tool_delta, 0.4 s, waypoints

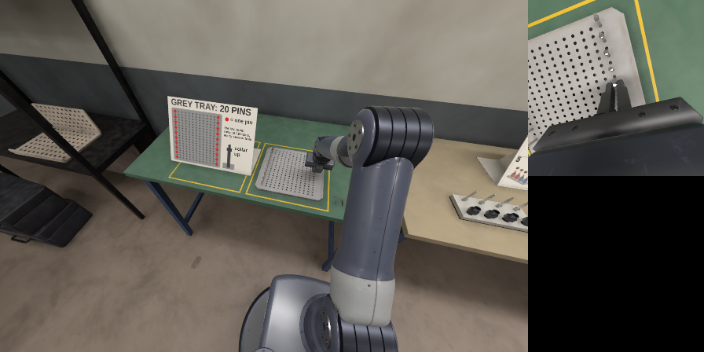R 237 626 566, 9 93 36, 97 0 -23, 8. Base. Camera 665, 0 77 64, 100 0 0

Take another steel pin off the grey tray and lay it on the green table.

R501500497501500500498 B500500500
